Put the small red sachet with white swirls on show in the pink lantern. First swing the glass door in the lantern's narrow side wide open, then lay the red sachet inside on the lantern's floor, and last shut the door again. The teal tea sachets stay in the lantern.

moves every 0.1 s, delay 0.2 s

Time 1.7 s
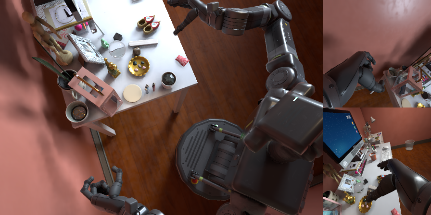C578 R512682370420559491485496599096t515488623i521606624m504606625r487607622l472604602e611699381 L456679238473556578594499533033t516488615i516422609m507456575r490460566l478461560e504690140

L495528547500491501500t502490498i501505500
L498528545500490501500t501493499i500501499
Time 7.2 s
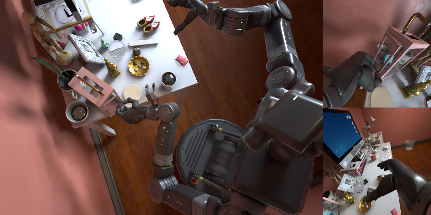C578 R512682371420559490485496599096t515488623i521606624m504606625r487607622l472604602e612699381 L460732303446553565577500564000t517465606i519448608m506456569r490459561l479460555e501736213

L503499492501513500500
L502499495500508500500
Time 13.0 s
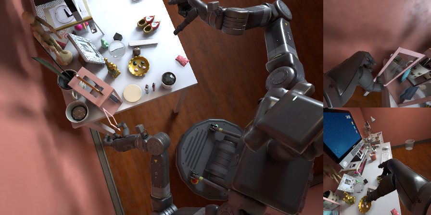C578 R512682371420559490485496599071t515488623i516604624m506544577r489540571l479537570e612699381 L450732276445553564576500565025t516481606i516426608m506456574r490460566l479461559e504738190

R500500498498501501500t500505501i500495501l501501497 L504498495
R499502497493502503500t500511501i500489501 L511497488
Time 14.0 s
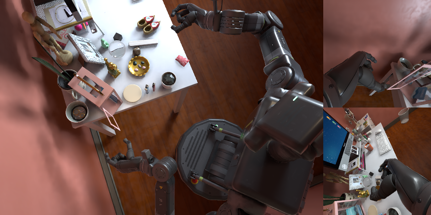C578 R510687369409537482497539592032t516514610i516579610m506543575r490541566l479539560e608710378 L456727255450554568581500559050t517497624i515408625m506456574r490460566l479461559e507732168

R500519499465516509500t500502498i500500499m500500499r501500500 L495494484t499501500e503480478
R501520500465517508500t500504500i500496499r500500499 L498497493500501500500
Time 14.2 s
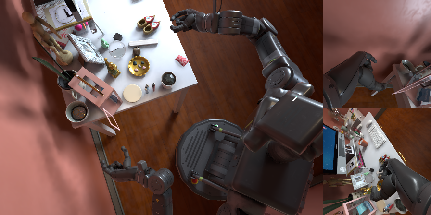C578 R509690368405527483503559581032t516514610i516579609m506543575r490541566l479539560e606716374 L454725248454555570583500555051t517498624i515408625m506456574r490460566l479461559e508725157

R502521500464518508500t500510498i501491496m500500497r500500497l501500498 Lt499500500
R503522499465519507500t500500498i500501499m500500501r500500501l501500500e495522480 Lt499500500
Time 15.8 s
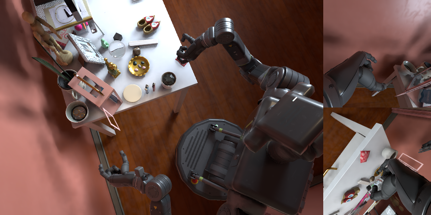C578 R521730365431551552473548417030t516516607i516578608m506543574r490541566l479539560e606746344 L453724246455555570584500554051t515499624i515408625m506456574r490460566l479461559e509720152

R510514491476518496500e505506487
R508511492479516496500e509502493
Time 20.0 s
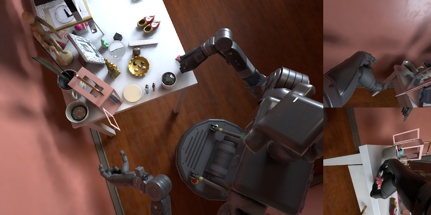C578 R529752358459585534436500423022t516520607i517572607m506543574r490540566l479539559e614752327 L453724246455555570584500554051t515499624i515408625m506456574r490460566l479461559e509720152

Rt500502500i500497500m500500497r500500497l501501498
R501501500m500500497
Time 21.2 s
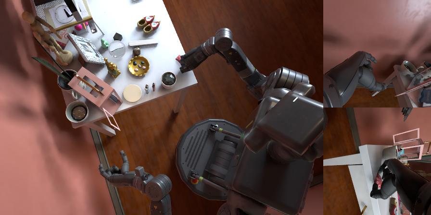C578 R529752358459585534436500423022t517521607i517572608m506544566r490542559l479541553e614752327 L453724246455555570584500554051t515499624i515408625m506456574r490460566l479461559e509720152

R494468495500498500500r500500501
R491458493501497501500m500500502e486487535
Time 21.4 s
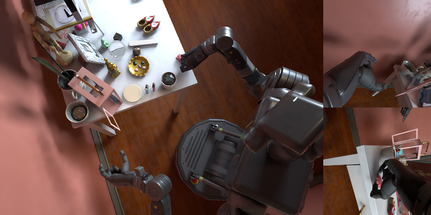C578 R529749357459585534436500423022t517521607i517572608m506544565r490542558l479541553e613752329 L453724246455555570584500554051t515499624i515408625m506456574r490460566l479461559e509720152

R487452488501497502500r500499501l501500501e487479547
R483451482501496502500e481475549
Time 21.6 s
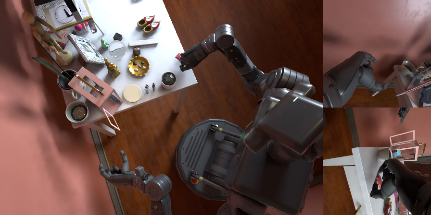C578 R527741356458584533437500422022t517521607i517572608m506544567r490542559l478540554e608749337 L453724246455555570584500554051t515499624i515408625m506456574r490460566l479461559e509720152

R476460473500496502500e473476540
R469470465501495502500e468480529
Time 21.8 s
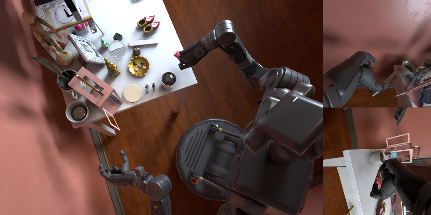C578 R525733354457584534439500421022t517521607i517572608m506544567r490542559l478540554e607747342 L453724246455555570584500554051t515499624i515408625m506456574r490460566l479461559e509720152

R465485459501495502500
R463494456501494503500
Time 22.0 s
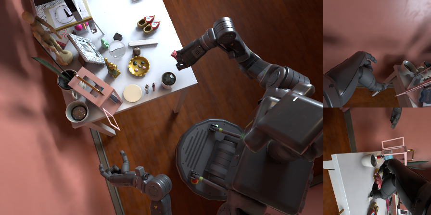C578 R521725349455583533441500419022t517521607i517572608m506544567r490541560l479540554e602742351 L453724246455555570584500554051t515499624i515408625m506456574r490460566l479461559e509720152

R462499454500494503500t500503499i501496498
R462500454501495503500m500500499
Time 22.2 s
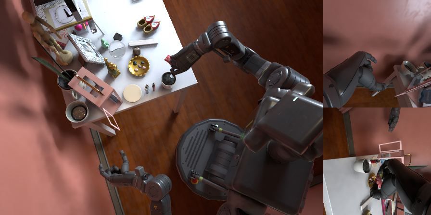C578 R514721342453582532444500417022t517521607i517572608m506544567r490541560l479540554e595739354 L453724246455555570584500554051t515499624i515408625m506456574r490460566l479461559e509720152

R462501454501495503500i501495498r499501499l500500499
R463501455501494503500t500504499m500500498r499501498
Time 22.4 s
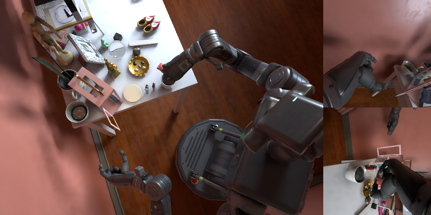C578 R506721332451581531447500415022t517521607i517572608m506544567r490541560l479540554e586739352 L453724246455555570584500554051t515499624i515408625m506456574r490460566l479461559e509720152

R463501455501494503500l500501498
R462501455501495503500m500500498 L501499500
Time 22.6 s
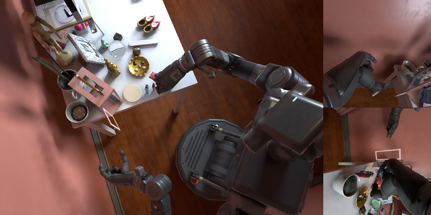C578 R498721323449580530450500414022t517521607i517572608m506544567r490541560l479540554e578739348 L453724246455555570584500554051t515499624i515408625m506456574r490460566l479461559e509720152

R462502456501495502500e468493481
R463505458501495502500e473486495
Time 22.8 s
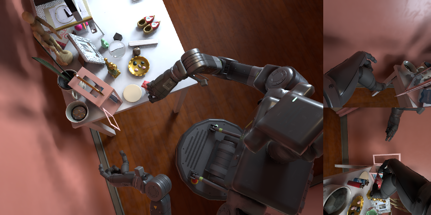C578 R490722314446579529453500412022t517521607i517572608m506544566r490542558l479541553e570739344 L453724246455555570584500554051t515499624i515408625m506456574r490460566l479461559e509720152

R468516467500496502500e484488503
R474527479500497502500e496499499
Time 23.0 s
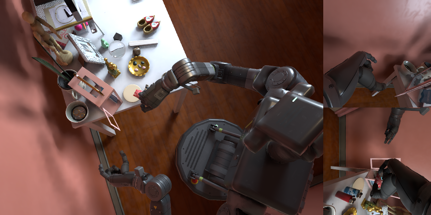C578 R483722305445578528456501410022t517521607i517572608m506544565r490542558l478541552e563738339 L453724246455555570584499554051t515499624i515408625m506456574r490460566l479461559e509720152

R480535490e506509494
R485536496
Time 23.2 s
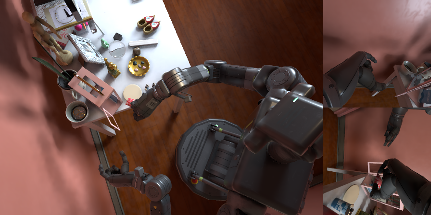C578 R475724298443578527458501409022t517521607i517572608m506544564r490542558l478541552e559735340 L453725246455555570584499554051t515499624i515408625m506456574r490460566l479461559e509720152

R490532499
R493523500
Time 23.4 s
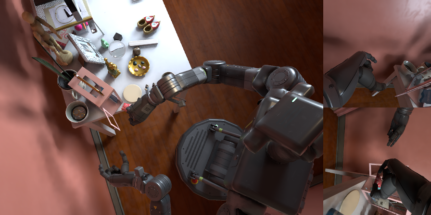C578 R471731295442577526460501409022t517521607i517572608m506544564r490542558l478541552e559736339 L453725246455555570584499554051t515499624i515408625m506456574r490460566l479461559e509720152

R497512500t500502499i500496499m500500501
Ri500497499m500500502r500500501l500499501
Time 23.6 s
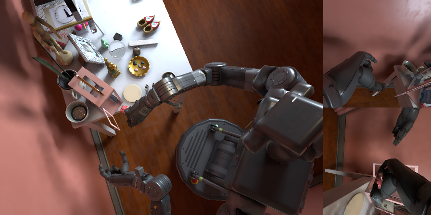C578 R468738295442577526460501408022t517521607i517572608m506544564r490542558l478541552e561738338 L453725246455555570584499554051t515499624i515408625m506456574r490460566l479461559e509720152

hold
Rm500500502r500499502l501499502
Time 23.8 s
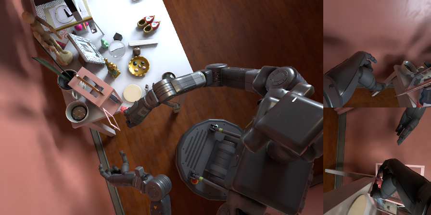C578 R467741295442577526460501408022t517521607i517572608m506544565r490542558l478541552e562739337 L453724246455555570584499554051t515499624i515408625m506456574r490460566l479461559e509720152

hold
hold
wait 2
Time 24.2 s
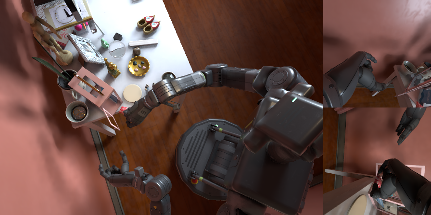C578 R467742295442577526460500408022t517521607i517572608m506544567r490541560l479540554e563739337 L453725246455555570584499554051t515499624i515408625m506456574r490460566l479461559e509720152

hold
Re500494510
Re497484524
Re495475534
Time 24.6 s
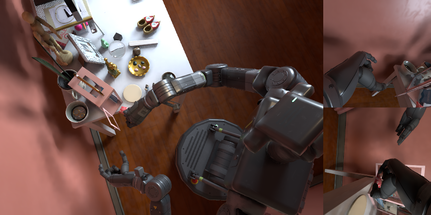C578 R467742295442577526460500408022t517521607i517572608m506544567r490541560l479540554e563739337 L453725246455555570584499554051t515499624i515408625m506456574r490460566l479461559e509720152

Re494471535
Re493468533
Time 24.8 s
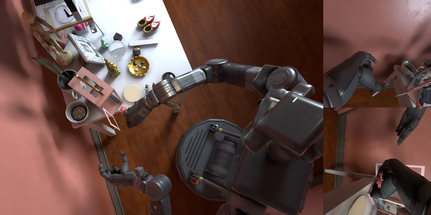C578 R467741295442577526460501408022t517521607i517572608m506544567r490541560l479540554e562736341 L453724246455555570584500554051t515499624i515408625m506456574r490460566l479461559e509720152

Re492467530
Re492466527
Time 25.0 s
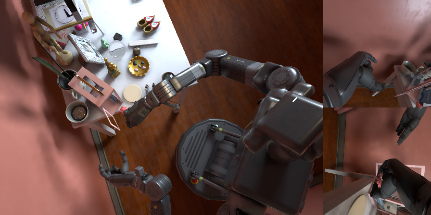C578 R467741295442577526460501408022t517521607i517572608m506544567r490541560l479540554e561731348 L453724246455555570584499554051t515499624i515408625m506456574r490460566l479461559e509720152

Re492465524
Re492464520
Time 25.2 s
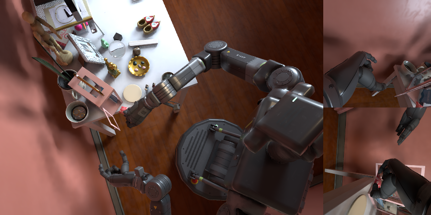C578 R467742295442577526460501408022t517521607i517572608m506544567r490541560l479540554e558721357 L453725246455555570584499554051t515499624i515408625m506456574r490460566l479461559e509720152

Re495475513
hold
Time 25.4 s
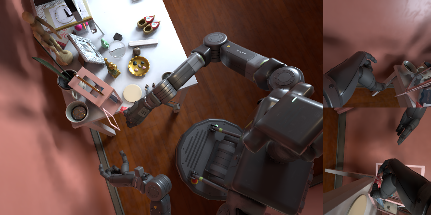C578 R467742295442577526460501408022t517521607i517572608m506544567r490541560l479540554e557717359 L453724246455555570584499554051t515499624i515408625m506456574r490460566l479461559e509720152

hold
hold
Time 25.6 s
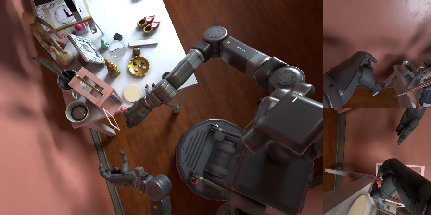C578 R467741295442577526460500408022t517521607i517572608m506544567r490541560l479540554e556711362 L453724246455555570584500554051t515499624i515408625m506456574r490460566l479461559e509720152

R495503504
R490507507
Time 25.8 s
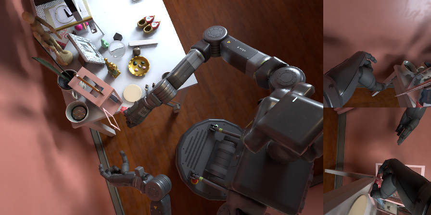C578 R467741295442577526460500408022t517521607i517572608m506544567r490541560l479540554e556711362 L453725246455555570584499554051t515499624i515408625m506456574r490460566l479461559e509720152

R485510508499500500500
R485509508
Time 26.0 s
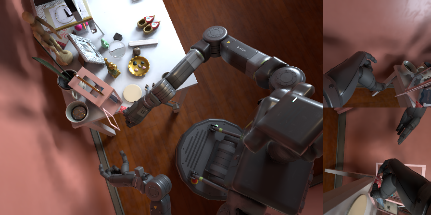C578 R466742296442577526460500408022t517521607i517572608m506544567r490541560l479540554e556711362 L453724246455555570584499554051t515499624i515408625m506456574r490460566l479461559e509720152

R485508507e494497498
R487506507
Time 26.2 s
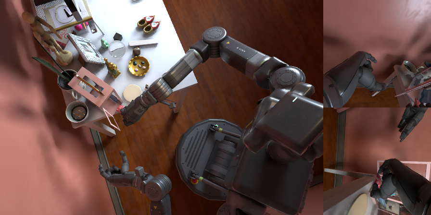C578 R463745297442577525460500408022t517521607i517572608m506544567r490541560l479540554e555711361 L453725246455555570584499554051t515499624i515408625m506456574r490460566l479461559e509720152

R487504506
R488504506
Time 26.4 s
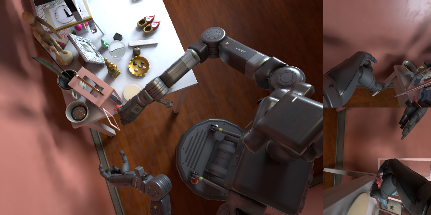C578 R460747299442577525460500408022t517521607i517572608m506544567r490541560l479540554e554711361 L453725246455555570584499554051t515499624i515408625m506456574r490460566l479461559e509720152

R491504505
R495504503
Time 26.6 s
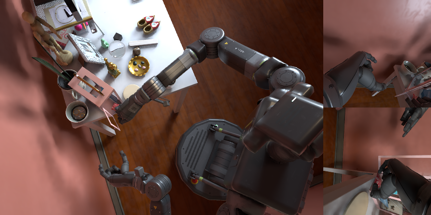C578 R457748300442577525460500408022t517521607i517572608m506544567r490541560l479540554e553710360 L453724246455555570584499554051t515499624i515408625m506456574r490460566l479461559e509720152

R498502502
hold
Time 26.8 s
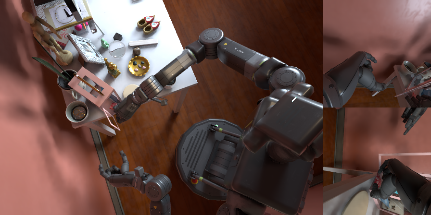C578 R455749301442577525460500408022t517521607i517572608m506544567r490541560l479540554e552710359 L453724246455555570584499554051t515499624i515408625m506456574r490460566l479461559e509720152

hold
hold
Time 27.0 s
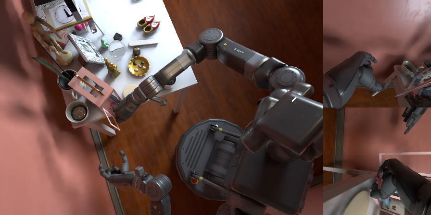C578 R455749301442577525460500408022t517521607i517572608m506544567r490541560l479540554e552710359 L453724246455555570584499554051t515499624i515408625m506456574r490460566l479461559e509720152

R501500500
R501501500
hold
Rt500501500
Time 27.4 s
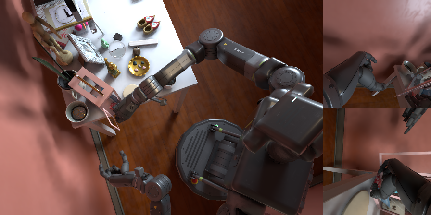C578 R455749301442577525460500408022t517521607i517572608m506544567r490541560l479540554e552710359 L453724246455555570584499554051t515499624i515408625m506456574r490460566l479461559e509720152

Ri500499500
Rt500499500i500501500
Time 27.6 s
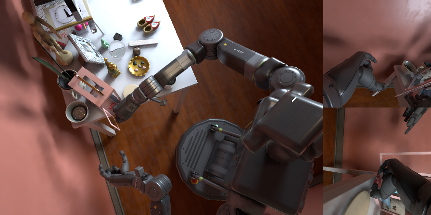C578 R455750301442577525460500408022t517521607i517572608m506544567r490541560l479540554e552711359 L453725246455555570584499554051t515499624i515408625m506456574r490460566l479461559e509720152

Rt500498500i500502500
Rt500497500i500503500
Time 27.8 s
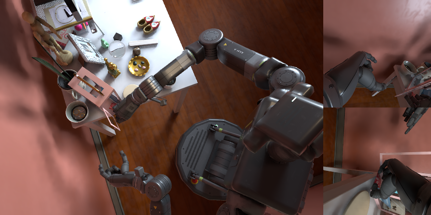C578 R455750301442577525460500408022t517521607i517572608m506544567r490541560l479540554e552711359 L453724246455555570584499554051t515499624i515408625m506456574r490460566l479461559e509720152

Rt499496500i499504500m500500502r500500502l500500502
Rm500499504r500499503
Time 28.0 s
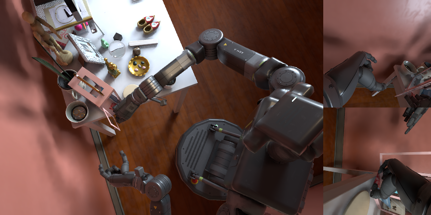C578 R455750301442577525460500408023t517520607i517573608m506544567r490541560l479540554e552711359 L453724246455555570584499554051t515499624i515408625m506456574r490460566l479461559e509720152

Rm500499505r500498503l500500503
R502499500t500498500i500502500m500500504r500499503
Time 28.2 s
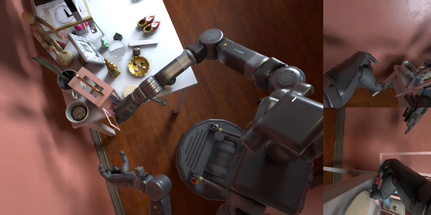C578 R455750301442577525460500408027t517518607i516575608m506544568r490541560l479540555e552711359 L453724246455555570584499554051t515499624i515408625m506456574r490460566l479461559e509720152

R507497498t500499501m500500503l500500502
R513494496t499498502i499503502r500500502
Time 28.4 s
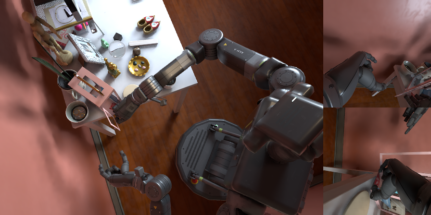C578 R455750301442577525460500408029t516516607i516577608m506543571r490540563l478540557e552711359 L453724246455555570584499554051t515499624i515408625m506456574r490460566l479461559e509720152

R517491495t499494508i499507509r500500502
R518488495i499505508l501499501
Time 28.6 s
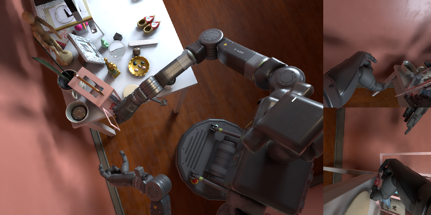C578 R455750301442577525460500408030t516516607i516578608m506544573r490540564l478540558e552711359 L453725246455555570584499554051t515499624i515408625m506456574r490460566l479461559e509720152

R521483498i500503505e508493510
R524477500 L502499502
